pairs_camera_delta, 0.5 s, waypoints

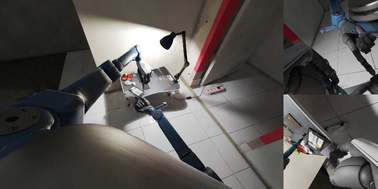R -44 8 976, -62 -77 16, -25 38 89, 0, tips 46 111 135, 41 156 173, 7 57 91, -14 54 83, -31 53 78. L 15 -114 1049, 1 70 71, -66 -53 53, 2, tips 22 -56 176, 34 -79 177, 9 -80 177, -14 -61 79, -32 -60 72. Camera 1115, 0 -65 -76

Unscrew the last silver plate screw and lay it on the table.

R: position x=+0 y=+0 z=+0 thumb thumb_x=+0 thumb_y=+1 thumb_z=+0 index index_x=+0 index_y=+0 index_z=+0 middle middle_x=+0 middle_y=+0 middle_z=+0 ring ring_x=+0 ring_y=+0 ring_z=+0 little little_x=+0 little_y=+0 little_z=+0 | L: position x=+3 y=+0 z=+0 rotation rx=-0.1 ry=-0.3 rz=+0.3 grip=-2 thumb thumb_x=+3 thumb_y=-12 thumb_z=-4 index index_x=-2 index_y=+8 index_z=-3 middle middle_x=+0 middle_y=+5 middle_z=-2 ring ring_x=+0 ring_y=+0 ring_z=+0 little little_x=+1 little_y=+0 little_z=+0
